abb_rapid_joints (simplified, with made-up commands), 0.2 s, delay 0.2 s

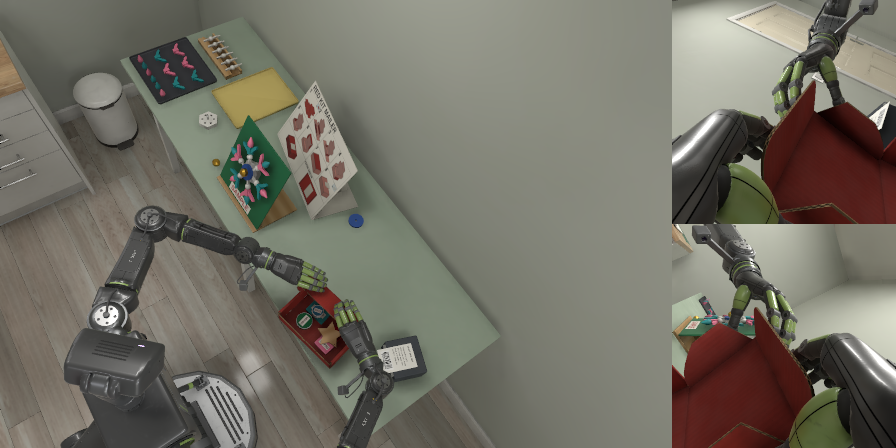R joints 95 43 -106 71 10 50 54, 603 -96 1061, 43 67 -61, -20 73 66, 86, tips 16 -4 124, 21 97 125, 4 97 125, -13 97 122, -27 96 107. L joints 82 50 -85 103 116 -5 -59, 578 54 1060, 65 -46 -60, -8 75 -66, 85, tips 15 3 124, 21 -97 125, 4 -97 125, -13 -97 121, -28 -98 106. Torso joints 396. Base. Camera 224 -346 2444, 34 34 -88, 82 -57 10
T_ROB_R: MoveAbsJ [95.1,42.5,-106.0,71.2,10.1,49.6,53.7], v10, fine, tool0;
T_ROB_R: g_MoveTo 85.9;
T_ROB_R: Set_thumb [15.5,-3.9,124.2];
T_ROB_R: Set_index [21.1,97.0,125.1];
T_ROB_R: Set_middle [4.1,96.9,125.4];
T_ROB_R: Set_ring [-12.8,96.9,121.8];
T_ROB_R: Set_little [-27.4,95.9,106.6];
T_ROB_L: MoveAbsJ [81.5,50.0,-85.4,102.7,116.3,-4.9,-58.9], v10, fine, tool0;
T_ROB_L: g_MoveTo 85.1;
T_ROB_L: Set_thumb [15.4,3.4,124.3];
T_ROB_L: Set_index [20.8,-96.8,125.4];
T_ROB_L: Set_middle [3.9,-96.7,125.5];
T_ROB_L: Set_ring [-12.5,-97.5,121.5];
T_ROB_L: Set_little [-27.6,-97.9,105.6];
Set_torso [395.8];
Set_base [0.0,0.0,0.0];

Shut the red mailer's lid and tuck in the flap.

T_ROB_R: MoveAbsJ [94.3,43.0,-105.9,71.4,8.8,53.2,52.1], v60, fine, tool0;
T_ROB_R: g_MoveTo 70.2;
T_ROB_R: Set_thumb [17.2,0.3,124.9];
T_ROB_R: Set_index [22.0,95.7,125.2];
T_ROB_R: Set_middle [4.2,97.5,125.3];
T_ROB_R: Set_ring [-12.7,97.1,121.7];
T_ROB_R: Set_little [-27.9,98.0,105.5];
T_ROB_L: MoveAbsJ [77.0,49.7,-79.9,103.2,116.6,-9.8,-63.4], v150, fine, tool0;
T_ROB_L: g_MoveTo 82.8;
T_ROB_L: Set_thumb [16.4,1.3,125.3];
T_ROB_L: Set_middle [3.9,-96.9,125.5];
T_ROB_L: Set_ring [-12.5,-97.5,121.9];
T_ROB_L: Set_little [-28.0,-98.1,105.8];
